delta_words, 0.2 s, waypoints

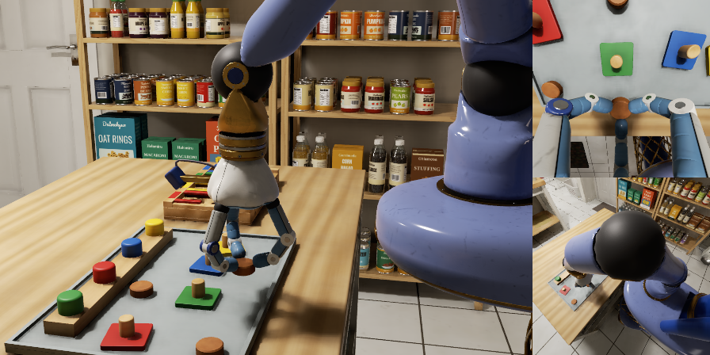R -30 321 712, 0 100 0, 66 0 75, 25, tips 0 -21 132, 17 10 132, -17 10 132. Base. Camera 384, 0 27 96, 100 0 0

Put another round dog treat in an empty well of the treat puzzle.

R up 2 tipaway 0 close 15t500508495i490494493m510493493 B500500500
